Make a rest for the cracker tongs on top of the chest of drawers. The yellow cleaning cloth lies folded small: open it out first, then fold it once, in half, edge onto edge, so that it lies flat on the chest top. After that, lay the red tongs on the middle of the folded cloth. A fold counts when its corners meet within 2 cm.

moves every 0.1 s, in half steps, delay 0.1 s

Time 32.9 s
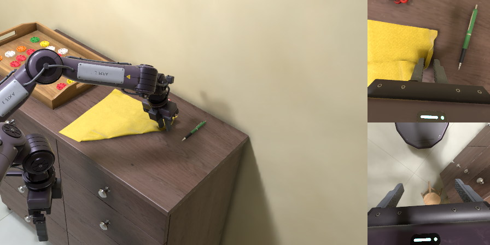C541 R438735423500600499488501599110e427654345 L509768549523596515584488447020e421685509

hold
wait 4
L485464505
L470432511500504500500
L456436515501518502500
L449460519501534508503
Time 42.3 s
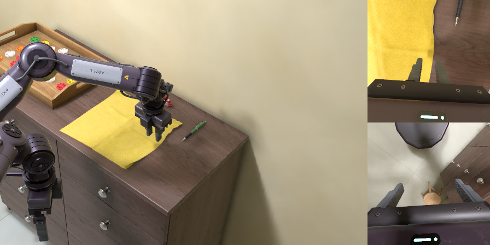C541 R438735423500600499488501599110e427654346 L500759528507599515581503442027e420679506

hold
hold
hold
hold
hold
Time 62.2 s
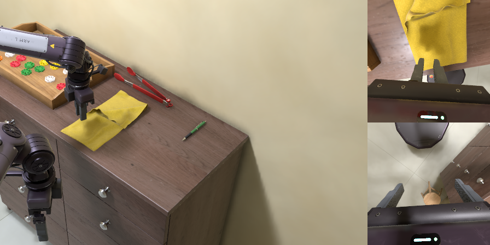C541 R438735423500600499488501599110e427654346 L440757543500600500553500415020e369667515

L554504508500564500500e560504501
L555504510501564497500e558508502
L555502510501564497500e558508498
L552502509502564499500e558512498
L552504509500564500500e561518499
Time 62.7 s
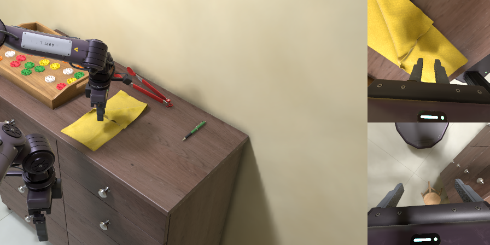C541 R438735423500600499488501599110e427653345 L456758546500600500494500400024e385668516

L554504508500564500503e562518496
L555502510501566497500e560518492
L550502508501560497500e558516487
L530500504500536500500e539510489
L509498500500512500500e517504494
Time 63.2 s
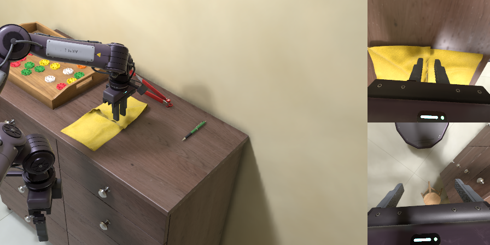C541 R438735423500600499488501599110e427654345 L469759549500600500444500417024e401672514

hold
hold
hold
hold
L495518498496490502500
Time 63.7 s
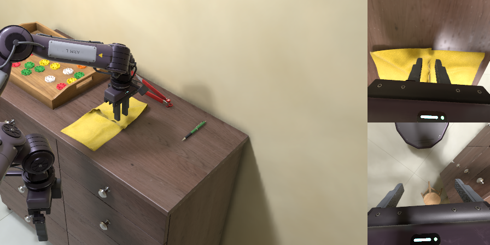C541 R438735423500600499488501599110e427653345 L470759549500600500439500420027e402672513

L492536497494482505500
L493542499495486504500
L497536497
L497522497
L497508497
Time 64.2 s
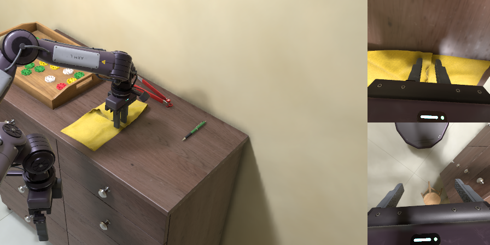C541 R438735423500600499488501599110e427653345 L470769549498600496447496415027e405676515

L497504497
L498504496
hold
L500500500
L503500507
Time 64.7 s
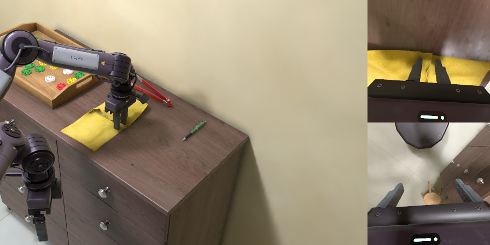C541 R438735423500600499488501599110e427653345 L470770549498600497447496415027e404677516

L508500512
L507500510
hold
hold
L497500499500500500490
L497500499500500500490
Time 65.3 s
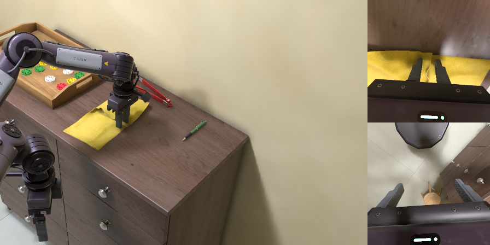C541 R438735423500600499488501599110e427653345 L471770551498600497447496415027e407678515

L497500499500500500490
L497500497500500500490
L497500497500500500492
L497500497500500500492
L497500497500500500492
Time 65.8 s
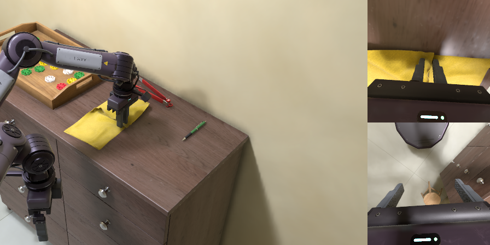C541 R438735423500600499488501599110e427653345 L471770552498600497447496415015e407678515

L497500499500500500495
hold
hold
hold
hold
L497500499
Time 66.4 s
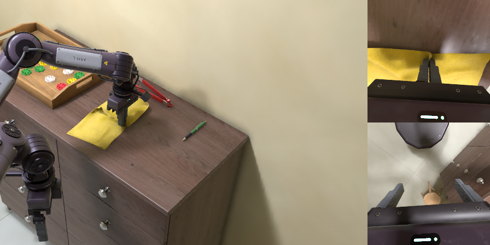C541 R438735423500600499488501599110e427653345 L471770552498600496447496415003e407678515

L502488504
L503472507
L504464509
L506464508
L503476503
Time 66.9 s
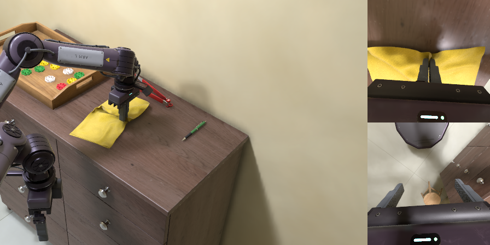C541 R438735423500600499488501599110e427653345 L472764554498600496447496415002e408677514

hold
hold
L497498499
L497500497
L492506493
L490514487
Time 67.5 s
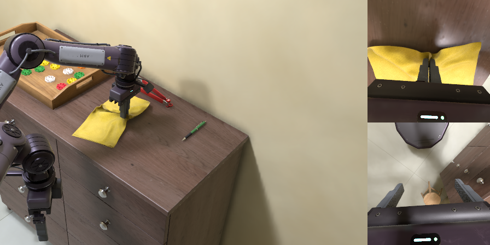C541 R438735423500600499488501599110e427653345 L473763554498600496447496415002e409676512

L489518485
L492518488
L493518490
L495518494
L496512495
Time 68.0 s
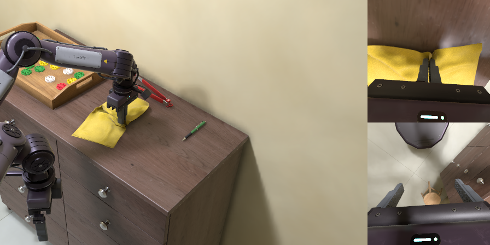C541 R438735423500600499488501599110e427653345 L471768552498600496447496415002e406677515

L497506497
hold
L497502497500500500528
hold
hold
hold
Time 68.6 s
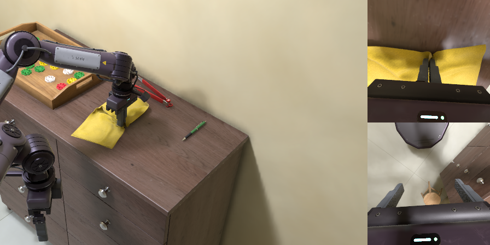C541 R438735423500600499488501599110e427653345 L471770551498600497447496415002e406677515

hold
hold
hold
L494500492
L488498483
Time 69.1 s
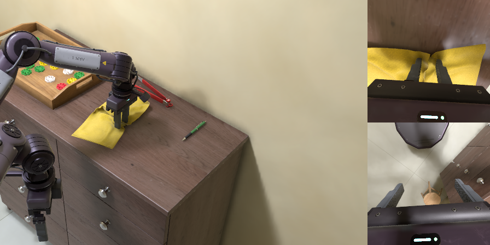C541 R438735423500600499488501599110e427653345 L470770551498600497447496415030e406677515

L489490485e495500502
L495480494e502500499
L499482498
hold
hold
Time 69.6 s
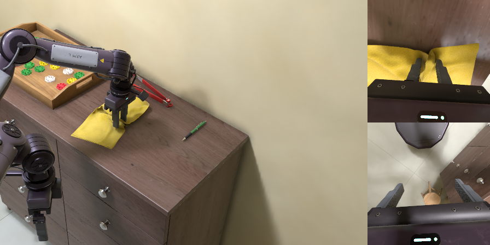C541 R438735423500600499488501599110e427653345 L469767549498600496447496415030e403676516

hold
L486466489
L476438480500498500504
L474440477500484500500
L477462478501468502511
L480484480501454502500
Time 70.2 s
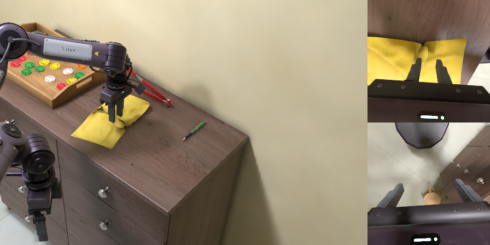C541 R438735423500600499488501599110e427653345 L466759547498600496449496414030e398671514

L481498482501444502518
L479504483501440502500
L478504481503438501508
L478504481503438501500e476504511
L481504482502440499507e480498505
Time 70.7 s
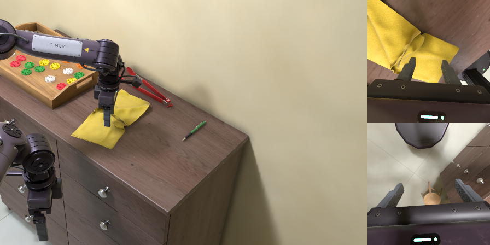C541 R438735423500600499488501599110e427653345 L460757542499600497501497400056e390673519

L481504482503440501500e483498501
L479504483501438502507e483500501
L479504483500438500500e483504506
L479504483502438499507e482498504
L478504481503440501500e485498500
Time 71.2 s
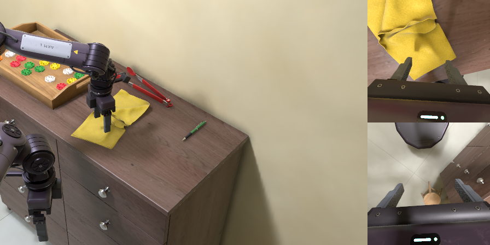C541 R438735423500600499488501599110e427654345 L456759537500600498556498417070e383673520

L481502482501440502508e488494497
L481504482501438502500e487500501
L482502484503442501500e487500501
L486502489500464500500e493500499
L493500494500488500500e500498500
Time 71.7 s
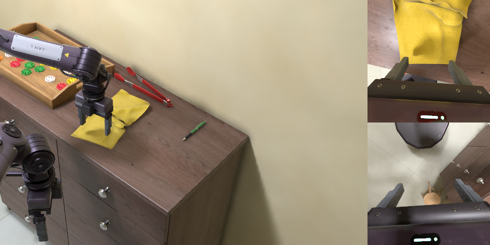C541 R438735423500600499488501599110e427654345 L451760533500600500592500461085e378672520

hold
L499498498
L499500498
L499516498
L499532498
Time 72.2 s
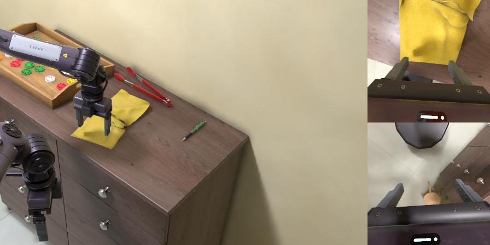C541 R438735423500600499488501599110e427653345 L450761533500600500594500466085e378672520

L499536498
L499530498
L498522496
L495518498502502499500
L481508498502516499500
